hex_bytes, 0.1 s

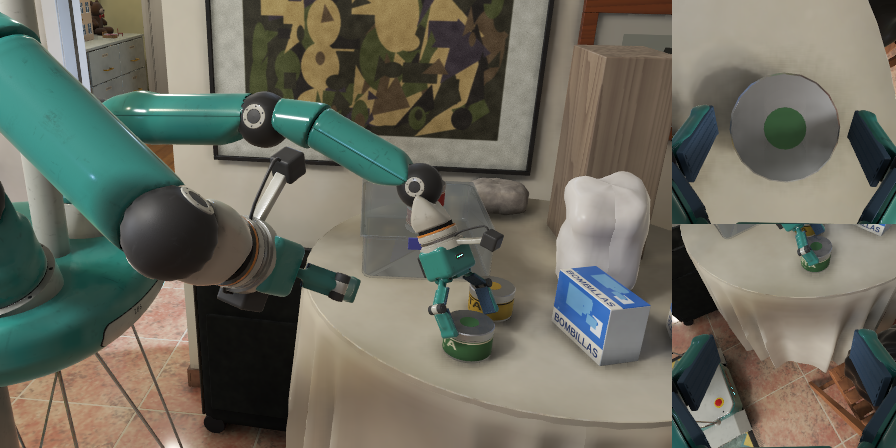R -22 314 624, 43 51 74, 84 7 -54, 96. L 223 525 877, 37 85 -37, -72 0 -70, 96. Camera 573, 1 38 93, 100 -2 0

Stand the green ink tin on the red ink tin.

8008008008008008000007DC7FF8428008008006AC
